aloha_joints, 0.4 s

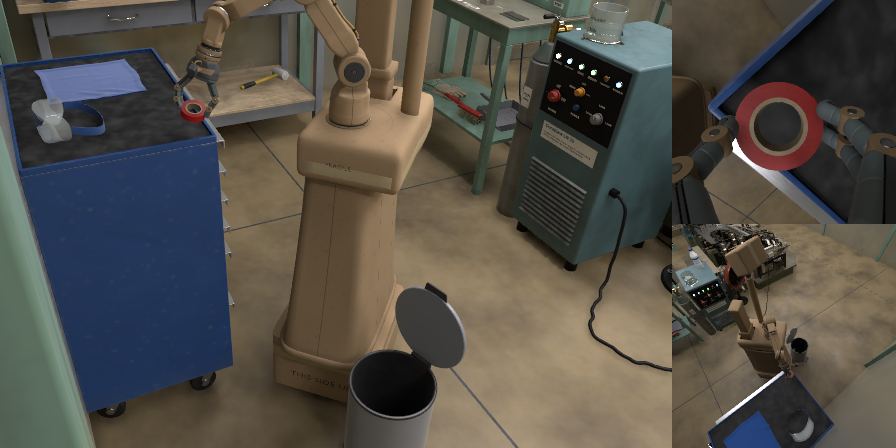R joints 64 25 94 1 49 -5, 269 -343 1038, 30 -23 -93, 11 -95 28, 54, tips 0 -38 122, 10 29 123, -10 30 123. Torso joints 486. Camera 1528 416 1711, -78 -23 -58, -31 95 5
[1.116, 0.432, 1.633, 0.021, 0.863, -0.084, 0.51, 0.000, -0.038, 0.122, 0.010, 0.029, 0.123, -0.010, 0.030, 0.123, 0.486]

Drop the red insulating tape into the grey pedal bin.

[1.010, 0.359, 1.761, 0.066, 0.867, -0.321, 0.37, 0.000, -0.021, 0.120, 0.010, 0.016, 0.121, -0.010, 0.016, 0.121, 0.486]
